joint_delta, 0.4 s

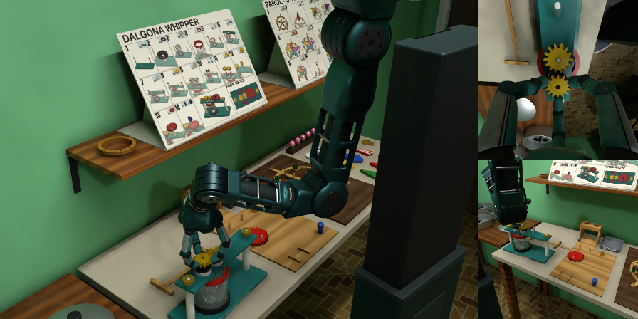R joints -70 1 112 -42 -105 -109, 250 259 968, 0 0 -100, -97 26 0, 37, tips 0 -27 151, 23 13 152, -23 13 152. Torso joints 832. Base. Camera -525 797 1698, 68 -57 -45, -64 -77 0

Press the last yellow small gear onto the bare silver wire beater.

R500499497501504503485t500511496i486492494m515492493 B500500500
